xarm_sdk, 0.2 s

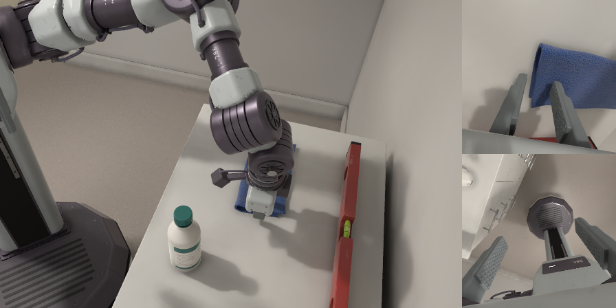R 375 43 310, 0 0 -100, 0 -100 0, 104. L 502 461 20, -14 13 -98, -71 67 20, 35. Camera 885 125 742, -55 37 -75, 51 86 5
right.set_servo_cartesian([375.4, 42.6, 309.6, 179.9, 0.1, 0.0])
right.set_gripper_position(850)
left.set_servo_cartesian([501.6, 461.0, 20.3, 168.6, 0.0, -133.3])
left.set_gripper_position(283)

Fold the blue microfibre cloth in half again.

right.set_servo_cartesian([375.5, 42.7, 309.6, 179.9, 0.1, 0.0])
left.set_servo_cartesian([501.4, 461.7, 6.0, 168.8, 0.0, -133.3])
